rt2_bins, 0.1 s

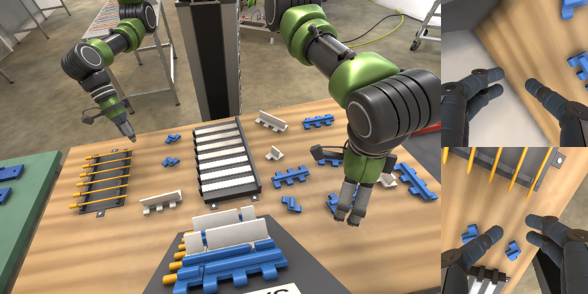R 457 -182 122, -6 -7 -100, -68 -73 9, 27, tips 0 -22 145, 12 21 146, -12 21 146. L 664 413 164, 41 -1 -91, -85 36 -38, 25, tips 0 22 146, 12 -21 147, -12 -21 147. Base. Camera 856 229 576, -62 -17 -77, -15 98 -10

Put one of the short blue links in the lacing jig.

0 128 128 128 128 128 128 201 128 128 128 128 128 128 128 128 128 125 125 124 128 132 115 202 128 128 128 128 128 128 128 128 128 128 128 128
